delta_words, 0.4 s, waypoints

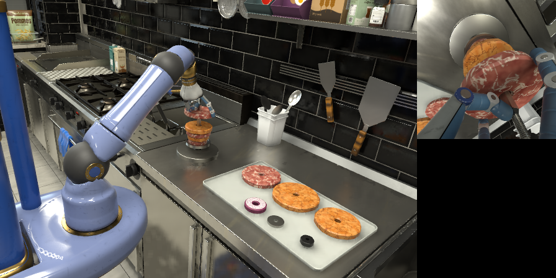R -31 481 1308, 17 96 21, 58 -27 77, 104, tips 0 25 107, 69 33 148, -70 34 148. Base. Camera 673, 2 41 91, 100 -6 0

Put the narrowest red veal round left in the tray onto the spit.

R right 1 down 45 tipaway 0 close 16t500498497i480498504m520498504 B500500500
